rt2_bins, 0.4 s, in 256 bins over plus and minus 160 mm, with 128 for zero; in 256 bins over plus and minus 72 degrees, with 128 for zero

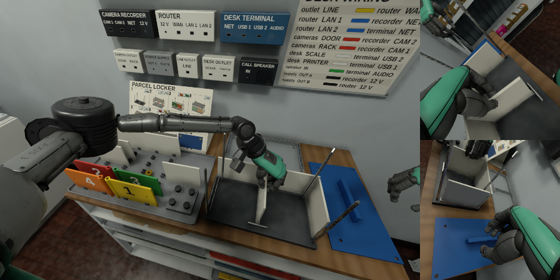R 448 -400 192, 0 0 -100, 50 87 0, 25, tips 15 27 124, 21 67 126, 4 67 125, -12 67 122, -27 70 109. L 437 -59 145, 3 1 -100, 10 100 1, 1, tips 15 -39 125, 22 -56 126, 4 -55 125, -12 -53 121, -28 -51 109. Base. Head 15 40. Camera 97 22 614, 72 20 -67, 27 -96 -1

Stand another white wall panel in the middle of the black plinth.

0 128 128 128 128 128 128 191 128 128 128 128 128 128 128 128 128 128 128 128 128 128 128 132 128 123 128 131 128 255 128 128 128 128 128 128 128 128 128 128 128 128 128 128 128 128 128 128 128 128
